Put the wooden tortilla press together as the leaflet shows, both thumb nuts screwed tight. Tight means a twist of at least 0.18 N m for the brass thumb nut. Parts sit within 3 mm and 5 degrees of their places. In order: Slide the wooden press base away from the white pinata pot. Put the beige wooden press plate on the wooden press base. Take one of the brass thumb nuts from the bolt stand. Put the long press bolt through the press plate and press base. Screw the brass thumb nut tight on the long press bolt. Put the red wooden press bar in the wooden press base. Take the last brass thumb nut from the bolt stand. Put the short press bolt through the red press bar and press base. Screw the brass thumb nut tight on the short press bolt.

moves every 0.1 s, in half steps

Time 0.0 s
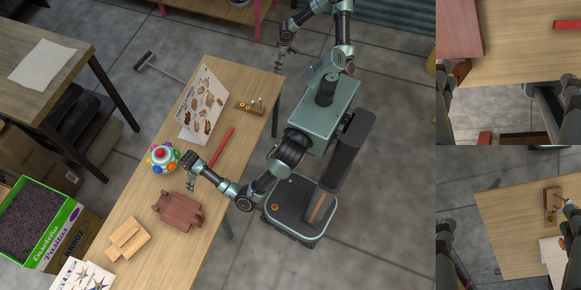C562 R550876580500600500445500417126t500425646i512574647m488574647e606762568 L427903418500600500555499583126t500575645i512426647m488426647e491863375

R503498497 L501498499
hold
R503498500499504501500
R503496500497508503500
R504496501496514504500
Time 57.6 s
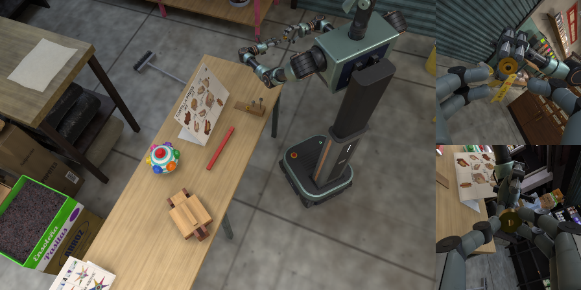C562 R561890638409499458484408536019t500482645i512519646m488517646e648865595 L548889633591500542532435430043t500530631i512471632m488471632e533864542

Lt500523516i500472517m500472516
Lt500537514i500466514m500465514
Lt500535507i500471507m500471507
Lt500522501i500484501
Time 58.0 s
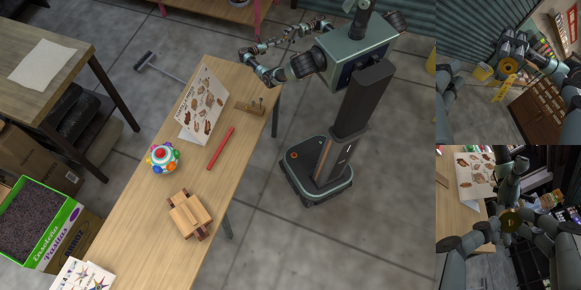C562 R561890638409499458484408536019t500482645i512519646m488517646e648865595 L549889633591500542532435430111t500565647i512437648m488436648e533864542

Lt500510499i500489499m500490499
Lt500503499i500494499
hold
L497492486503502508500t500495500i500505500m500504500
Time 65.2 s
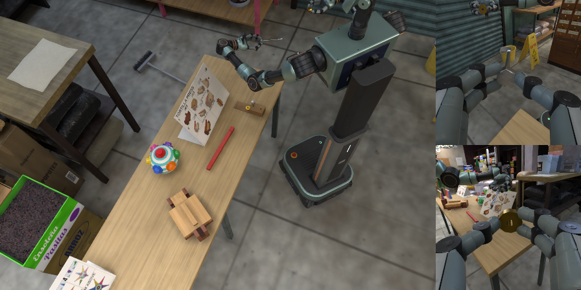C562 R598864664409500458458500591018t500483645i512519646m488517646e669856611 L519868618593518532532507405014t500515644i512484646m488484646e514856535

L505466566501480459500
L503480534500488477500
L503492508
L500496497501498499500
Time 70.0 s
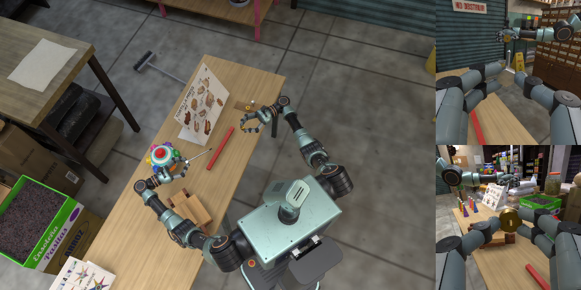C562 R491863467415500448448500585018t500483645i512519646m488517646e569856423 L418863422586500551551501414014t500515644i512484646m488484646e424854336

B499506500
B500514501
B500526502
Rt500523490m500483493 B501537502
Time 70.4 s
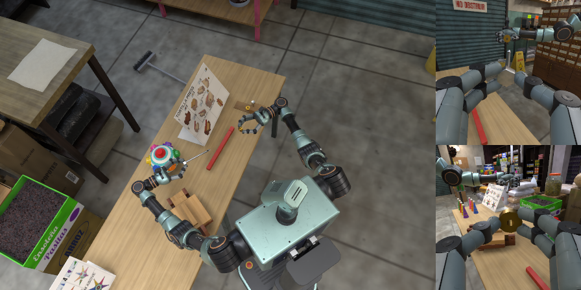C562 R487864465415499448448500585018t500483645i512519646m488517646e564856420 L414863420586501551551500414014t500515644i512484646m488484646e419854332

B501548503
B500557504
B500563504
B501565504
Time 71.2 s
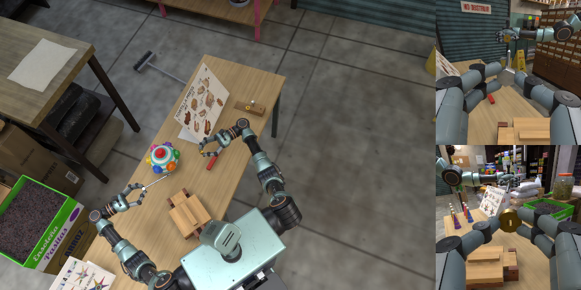C562 R437863435416500446446500584019t500482645i512518646m488517646e518856394 L364863388585500553553501415014t500515644i512484646m488484646e375855303

B500556504
B500551504
B501540503
B501531502
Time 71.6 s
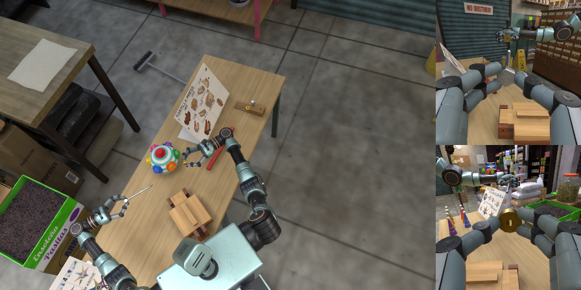C562 R418863423417500445445500583019t500482645i512518646m488517646e499856383 L346863375584500554554501416014t500515644i512484646m488484646e357855290

B500519501
hold
hold
hold
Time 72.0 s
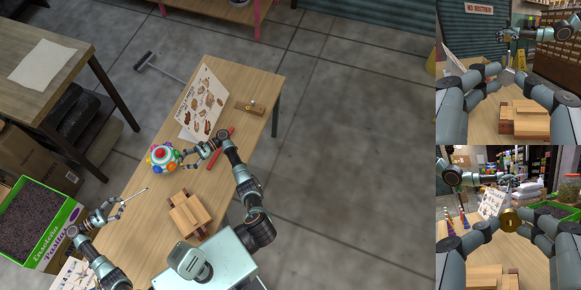C562 R416863421417500445445500583019t500482645i512518646m488517646e494856380 L344863374584500554554501416014t500515644i512484646m488484646e353855287

hold
hold
hold
hold
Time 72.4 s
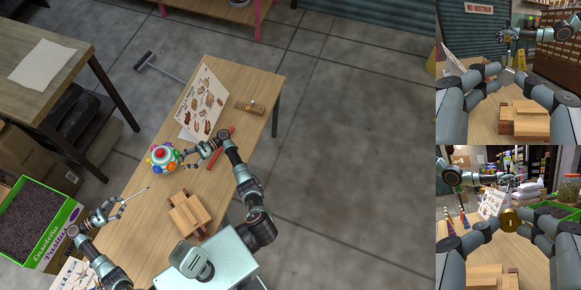C562 R416863422417500445445500583018t500482645i512518646m488517646e494856380 L344863374584500554554500416014t500515644i512484646m488484646e353854287

hold
hold
hold
hold
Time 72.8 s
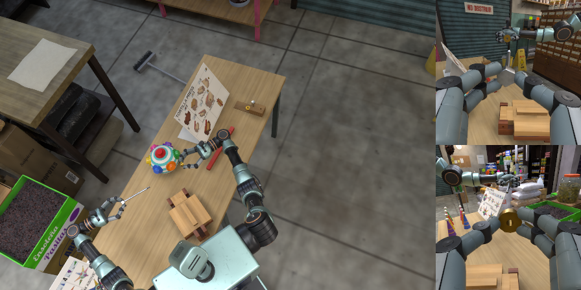C562 R416863422417500445445500583018t500482645i512518646m488517646e494856380 L344863374584500554554501416014t500515644i512484646m488484646e353854287

hold
R500504497e494504503 L501504496e497504506
R501514496e494512503 L503514497e497512506
R501524496e494522503 L503524497e497522506
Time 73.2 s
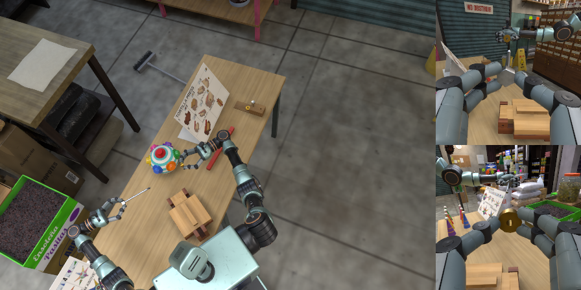C562 R416866421417500445445500583018t500482645i512518646m488517646e494858380 L344865374584500554554501416014t500515644i512484646m488484646e353856287

R503530497e496530504 L501530499e497530506
R501538499e496538504 L501536499e497536506
R501544499e496540504 L501544499e499540507
R500550497e493540504 L503552497t500477489i500521491e499540507
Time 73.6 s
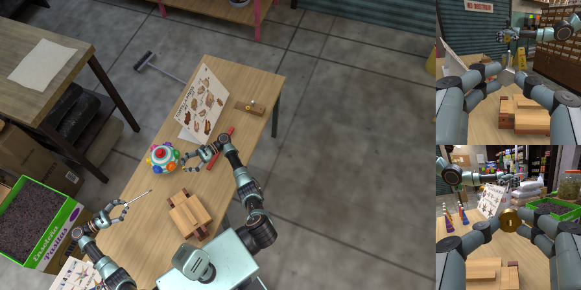C562 R416875422417500445445500583018t500482645i512518646m488517646e494866380 L344874374584500554554501416014t500515644i512484646m488484646e353864287

R501550496e494540503 L503550497e499540507
R503546497e494538503 L503544497e499538507
R503540497t500524489e496538504 L503538497e499538504
R503536497e496538504 L503536497e499538504
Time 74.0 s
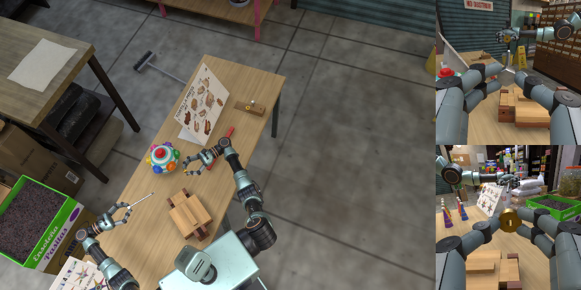C562 R416885422417500445445500583018t500482645i512518646m488517646e494875380 L344884374584500554554501416014t500515644i512484646m488485646e353873288

R503538497e496538504 L503538497e499538504
R503540497e496538504 L503540497e497538506
R501536499e496536504 L501536499e497536506
R501538499e496538504 L501538499e497538506
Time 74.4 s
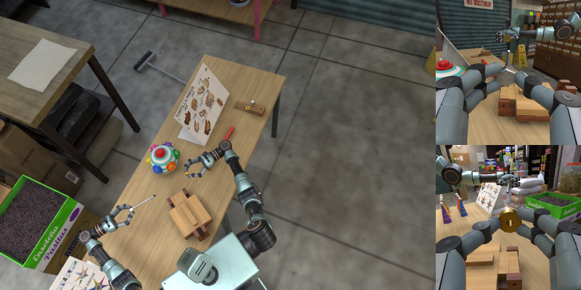C562 R416893422417500445445500583018t500482645i512518646m488517646e494883380 L344892374584500554554501416014t500515644i512484646m488485646e353882288

R501538499e496540504 L503538497e499540504
R501542496e496540501 L503542497e499540504
R501540496e496538501 L500540497e499538504
R501540496e497540503 L500538497e497538506
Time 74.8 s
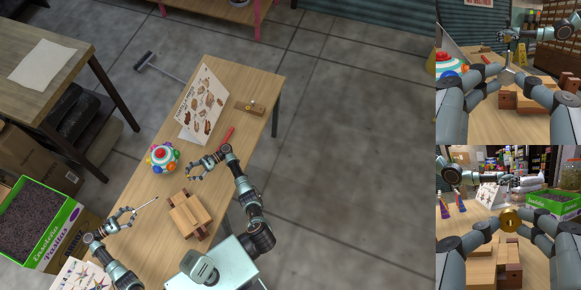C562 R416903421417500445445500583018t500482645i512518646m488517646e494892380 L344902374584500554554501416014t500515644i512484646m488485646e353891288

R501538499e496538504 L503538497e499538504
R501538499e496538504 L503540497e499538504
R501540499e496538504 L503542497e500538506
R503538497e497538503 L501538499e499538504
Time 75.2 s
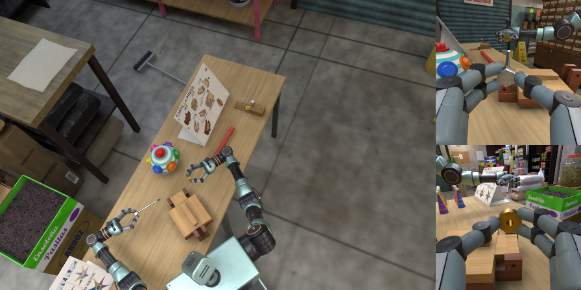C562 R416910422417500445445500583018t500482645i512518646m488517646e494901380 L344910374584500554554501416014t500515644i512484646m488485646e353899288

R503540497e497540503 L501538499e499540504
R503540497e497540503 L503538497e499540504
R500540497e494540503 L503540497e499540504
R500540497e494538503 L503540497e499538504
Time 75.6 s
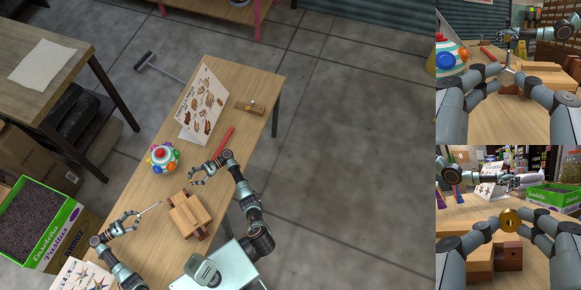C562 R416921421417500445445500583018t500482645i512518646m488517646e494910380 L344920374584500554554501416014t500515644i512484646m488485646e353909288

R500538497e496538504 L501538499e499538504
R503540497e497538503 L501540499e499538504
R503538497e497540503 L501538499e499538504
R501536499e497538503 L503536497e499538504
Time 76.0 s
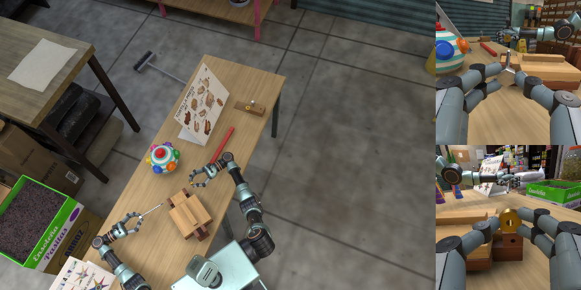C562 R416928421417500445445500583018t500482645i512518646m488517646e494919380 L344928374584500554554501416014t500515644i512484646m488485646e353917288

R501538499e497538503 L503536497e499540504
R501534499e497540503 L503534497e499540501
R501526499e499540501 L501526499e499540501
R501516499e499526501 L501518499e497526503
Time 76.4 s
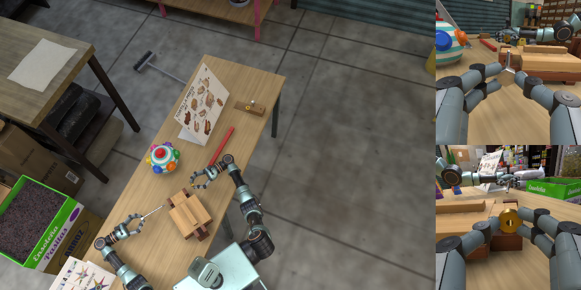C562 R416936422417500445445500583018t500482645i512518646m488517646e494928380 L344936374584500554554500416014t500515644i512484646m488485646e353926287

R501510496e497512503 Le499510504
R501502496 L501500496
hold
hold
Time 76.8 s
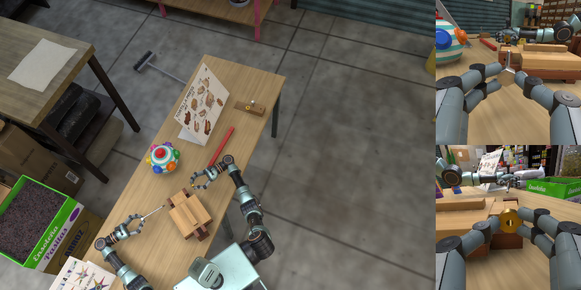C562 R416937421417500445445500583018t500482645i512518646m488517646e494930380 L344936374584500554554501416014t500515644i512484646m488485646e353928287

L501500499
hold
R499506496 L503508500501498499500
R491524494 L506530503503496497500
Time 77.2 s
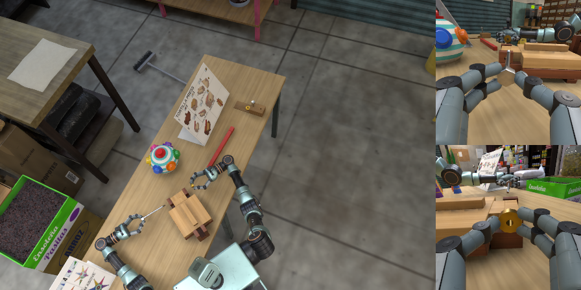C562 R415938421417500445445500583018t500482645i512518646m488517646e494930380 L344938374583499555555501417014t500515644i512484646m488485646e353928287

R486536492 L507542504503494497500
R483534492 L509534506503494497500
R483524489 L513518507
R484512488 L516508507
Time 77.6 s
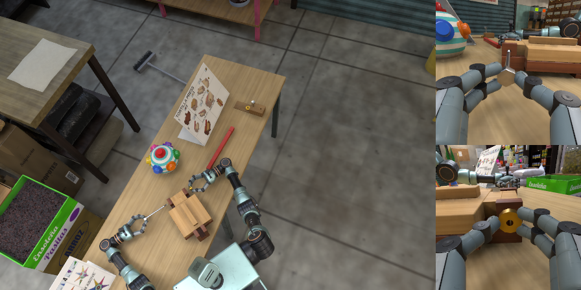C562 R411945420417500445445500583018t500482645i512518646m488517646e490929380 L346944376582497558558501418014t500515644i512484646m488485646e355929288

R489506489 L514502505
hold
hold
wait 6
L501494496
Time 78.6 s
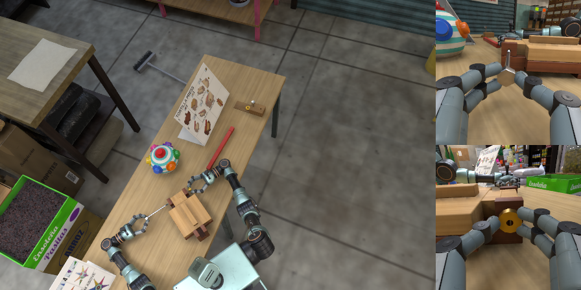C562 R410946419417500445445500583018t500482645i512518646m488517646e489930379 L347945377582497558558501418014t500515644i512484646m488485646e356930288

Rt500525488i500478490m500484494
hold
hold
L503498500
L504496501
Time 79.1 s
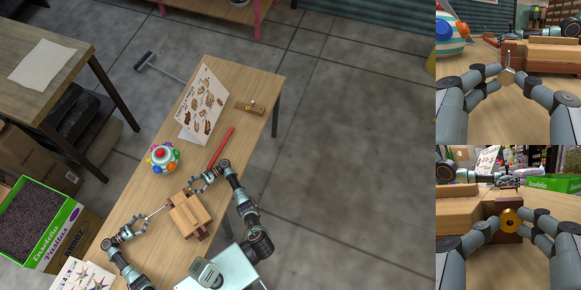C562 R410946419417500445445500583018t500482645i512519646m488517646e489930379 L347945376582497558558501418014t500515644i512484646m488485646e356930288

L507496504
L509498503
L510498504
L509496503
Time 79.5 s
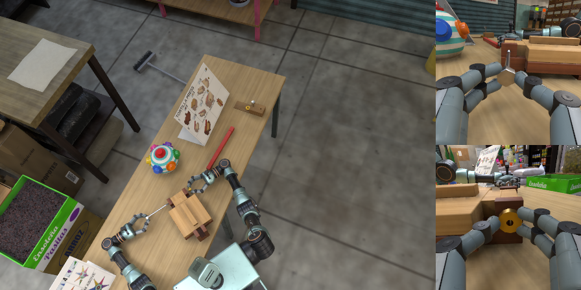C562 R410946419417500445445500583018t500482645i512519646m488517646e489930379 L348945377582497558558501418014t500515644i512484646m488485646e357931289

L507496501
hold
hold
hold
L501498496
